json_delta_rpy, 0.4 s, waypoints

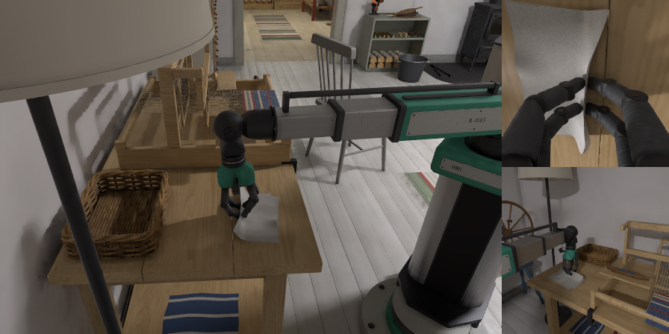R 583 -453 745, -7 7 -99, 71 -70 -10, 0, tips 18 -7 146, 18 9 145, -18 4 144, -18 -12 144. Camera 1138 65 1358, -64 -55 -54, -66 75 1

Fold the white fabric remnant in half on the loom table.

{"arm": {"position": {"x": -5.2, "y": 5.6, "z": -0.1}, "rotation": {"roll": -0.1, "pitch": -0.1, "yaw": 0.0}, "thumb": {"thumb_x": -0.1, "thumb_y": 10.4, "thumb_z": -5.1}, "index": {"index_x": 0.0, "index_y": -14.6, "index_z": -6.7}, "middle": {"middle_x": 0.0, "middle_y": -9.7, "middle_z": -5.0}, "ring": {"ring_x": 0.0, "ring_y": 8.3, "ring_z": -3.1}}}
